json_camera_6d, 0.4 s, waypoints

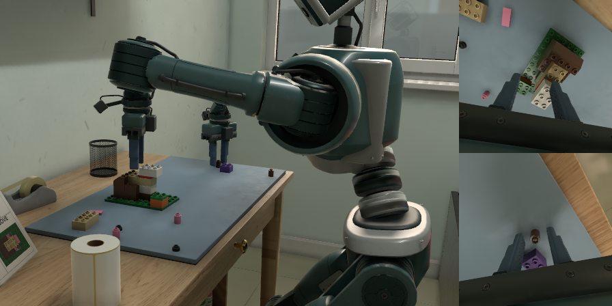R -35 25 1677, -3 97 23, 70 -14 70, 36. L -224 20 1286, -4 97 23, 3 -23 97, 48. Base. Camera 449, 4 -97 -23
{"right": {"position": [-0.035, 0.025, 1.677], "rotation": [-0.712, -0.184, 0.677, 0.701, -0.141, 0.699], "gripper": 0.036}, "left": {"position": [-0.224, 0.020, 1.286], "rotation": [-0.999, -0.047, 0.024, 0.034, -0.230, 0.973], "gripper": 0.048}, "base": [0.000, 0.000, 0.000]}

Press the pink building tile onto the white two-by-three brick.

{"right": {"position": [-0.035, 0.025, 1.677], "rotation": [-0.712, -0.184, 0.677, 0.701, -0.141, 0.699], "gripper": 0.036}, "left": {"position": [-0.258, 0.033, 1.250], "rotation": [-0.898, 0.067, -0.435, -0.438, -0.225, 0.870], "gripper": 0.048}, "base": [0.000, 0.000, 0.000]}
